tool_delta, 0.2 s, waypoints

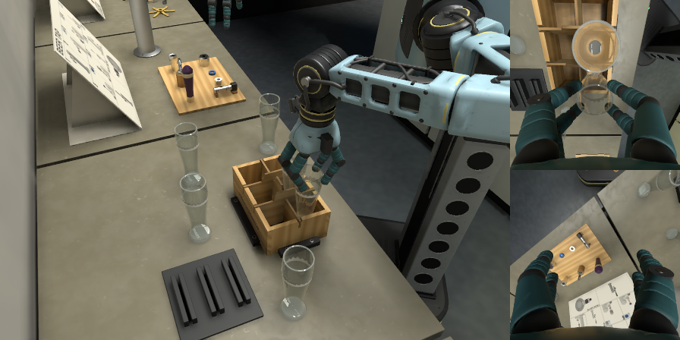R -73 404 1052, 0 100 0, -21 0 -98, 112, tips 19 -66 131, 19 66 131, -19 66 131, -19 -66 131. L 104 530 574, 1 100 1, 93 -1 37, 33, tips 19 24 130, 19 -25 131, -19 -24 131, -19 23 130. Camera 1486, 0 67 74, 100 0 0

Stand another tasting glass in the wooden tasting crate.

R500500500500500500500 L500500481500500500505t500502500i500498500m500498500r500502500
